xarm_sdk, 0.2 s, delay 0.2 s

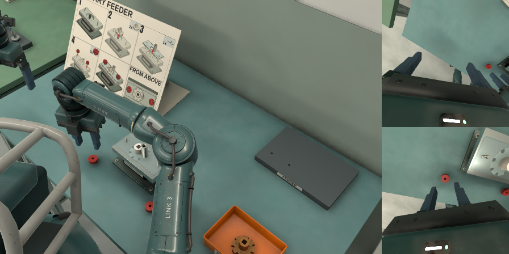R 407 138 88, 0 -1 -100, 10 -100 1, 42. L 473 396 179, 0 0 -100, 0 -100 0, 110. Base. Camera -116 -350 874, 63 23 -74, 35 -94 0
right.set_servo_cartesian([407.4, 138.1, 87.8, 179.7, 0.0, 5.5])
right.set_gripper_position(325)
left.set_servo_cartesian([472.7, 395.6, 178.7, -180.0, 0.0, 0.0])
left.set_gripper_position(850)
base.move(0.0, 0.0, 0.0)

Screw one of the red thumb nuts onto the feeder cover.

right.set_servo_cartesian([406.9, 138.3, 54.1, 179.9, 0.0, 5.4])
left.set_servo_cartesian([472.6, 395.7, 178.7, -180.0, 0.0, 0.0])
base.move(-0.2, 0.0, 0.0)
